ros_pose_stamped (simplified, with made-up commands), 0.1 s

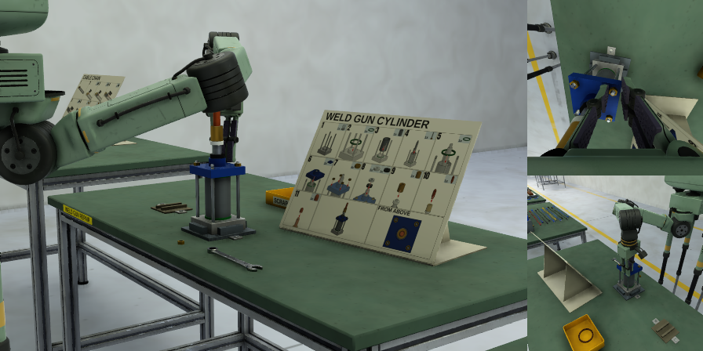R 699 109 170, -10 -11 -99, 98 16 -11, 21. Base. Camera -193 -1353 408, 56 81 -17, 82 -57 0
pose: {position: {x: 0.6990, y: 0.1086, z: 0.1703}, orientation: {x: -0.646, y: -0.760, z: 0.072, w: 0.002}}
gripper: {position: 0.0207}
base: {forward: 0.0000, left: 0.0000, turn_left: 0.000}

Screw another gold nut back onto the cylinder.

pose: {position: {x: 0.6931, y: 0.1087, z: 0.1704}, orientation: {x: -0.442, y: -0.894, z: 0.071, w: 0.023}}
gripper: {position: 0.0197}
base: {forward: 0.0000, left: 0.0001, turn_left: 0.000}
